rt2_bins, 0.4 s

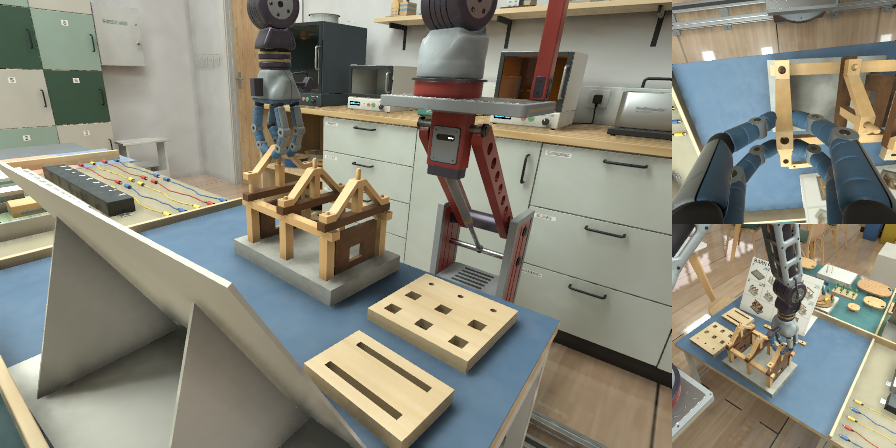R 590 -136 210, -1 1 -100, 5 100 1, 11, tips 18 -13 146, 18 14 146, -18 15 146, -18 -13 146. Base. Camera 1093 470 356, -70 -62 -36, -67 74 3

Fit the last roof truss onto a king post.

0 127 128 124 128 128 128 255 128 128 128 128 128 128 128 128 128 128 128 128 128 128 128
